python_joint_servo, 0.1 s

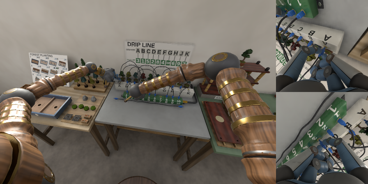R joints 5 101 -123 99 44 -63 117, 782 120 70, 72 6 -69, 70 -2 72, 0, tips 0 33 125, 17 -1 178, 0 -27 67, -10 0 174. L joints 58 80 -94 82 104 -42 -32, 885 318 105, 51 -52 -69, -48 49 -73, 0, tips 0 -32 124, 15 0 176, 0 27 67, -13 -2 176. Torso joints 231. Base. Camera 120 16 700, 72 12 -68, 16 -99 0
right.servo_j([0.089, 1.765, -2.139, 1.730, 0.765, -1.105, 2.035])
right.gripper.move(0.000)
right.move_thumb(0.000, 0.033, 0.125)
right.move_index(0.017, -0.001, 0.178)
right.move_middle(0.000, -0.027, 0.067)
right.move_ring(-0.010, 0.000, 0.174)
left.servo_j([1.020, 1.399, -1.641, 1.430, 1.813, -0.740, -0.566])
left.gripper.move(0.000)
left.move_thumb(0.000, -0.032, 0.124)
left.move_index(0.015, 0.000, 0.176)
left.move_middle(0.000, 0.027, 0.067)
left.move_ring(-0.013, -0.002, 0.176)
torso.move(0.231)
base.move(0.000, 0.000, 0.000)

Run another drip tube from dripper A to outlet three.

right.servo_j([0.094, 1.754, -2.138, 1.732, 0.744, -1.101, 2.048])
right.move_thumb(0.000, 0.035, 0.121)
right.move_index(0.005, 0.000, 0.172)
right.move_middle(0.001, 0.008, 0.026)
right.move_ring(-0.001, -0.001, 0.169)
left.servo_j([1.019, 1.391, -1.642, 1.426, 1.808, -0.738, -0.571])
left.move_thumb(0.000, -0.034, 0.120)
left.move_index(0.004, 0.000, 0.170)
left.move_middle(0.001, -0.008, 0.026)
left.move_ring(-0.004, -0.001, 0.171)
